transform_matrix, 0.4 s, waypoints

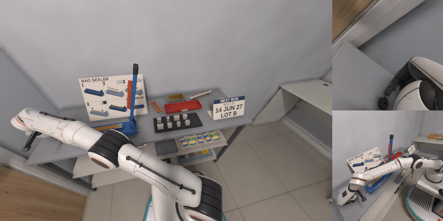R 547 739 823, 33 -11 -94, 31 95 0, 22, tips 22 36 176, 22 96 178, 9 62 104, -14 57 93, -30 56 83. Base. Camera 22 143 1425, 71 -15 -69, -20 -98 0
matrix: -0.893 0.310 0.326 0.547 0.291 0.951 -0.108 0.739 -0.343 -0.002 -0.939 0.823; gripper: 0.022; thumb: 0.022 0.036 0.176; index: 0.022 0.096 0.178; middle: 0.009 0.062 0.104; ring: -0.014 0.057 0.093; little: -0.030 0.056 0.083
base: 0.000 0.000 0.000

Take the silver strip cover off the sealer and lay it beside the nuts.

matrix: -0.854 0.429 0.294 0.545 0.414 0.903 -0.113 0.721 -0.314 0.025 -0.949 0.873; gripper: 0.024; thumb: 0.022 0.035 0.176; index: 0.021 0.098 0.178; middle: 0.009 0.062 0.105; ring: -0.014 0.057 0.094; little: -0.030 0.056 0.085
base: 0.000 0.000 -0.001
